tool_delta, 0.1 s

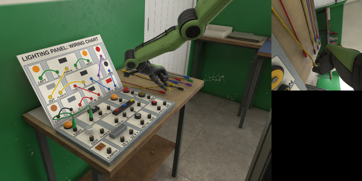R 149 455 900, 61 70 -37, 53 -2 85, 2, tips 16 34 125, 16 56 126, 6 45 63, -10 43 56. Camera 1332, 0 47 88, 100 -1 0

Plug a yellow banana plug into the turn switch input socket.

R507512472494507485498t502515495i502485495m500500500r500500500
